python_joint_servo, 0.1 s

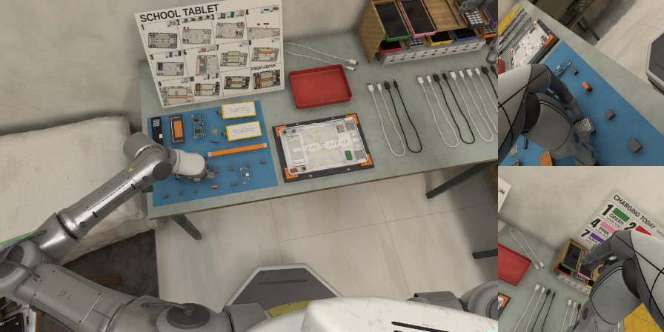R joints 83 81 -42 96 -95 92 -146, 592 -323 466, 0 0 -100, 100 0 0, 104, tips 9 -10 133, 25 112 135, 7 113 135, -11 113 131. L joints 29 70 -44 120 92 -57 -51, 495 284 11, 9 3 -100, 4 100 4, 8, tips 17 -33 123, 18 -69 123, 7 -47 73, -11 -44 65. Torso joints 731. Base. Camera 159 132 956, 36 -1 -93, -6 -100 -1
right.servo_j([1.440, 1.411, -0.726, 1.671, -1.665, 1.603, -2.542])
right.gripper.move(0.104)
right.move_thumb(0.009, -0.010, 0.133)
right.move_index(0.025, 0.112, 0.135)
right.move_middle(0.007, 0.113, 0.135)
right.move_ring(-0.011, 0.113, 0.131)
left.servo_j([0.499, 1.228, -0.771, 2.096, 1.599, -0.989, -0.899])
left.gripper.move(0.008)
left.move_thumb(0.017, -0.033, 0.123)
left.move_index(0.018, -0.069, 0.123)
left.move_middle(0.007, -0.047, 0.073)
left.move_ring(-0.011, -0.044, 0.065)
torso.move(0.731)
base.move(0.000, 0.000, 0.000)

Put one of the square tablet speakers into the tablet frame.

left.servo_j([0.500, 1.229, -0.770, 2.098, 1.601, -0.990, -0.897])
left.gripper.move(0.000)
left.move_thumb(0.017, -0.039, 0.121)
left.move_index(0.018, -0.065, 0.122)
left.move_middle(0.007, -0.047, 0.070)
left.move_ring(-0.011, -0.045, 0.062)
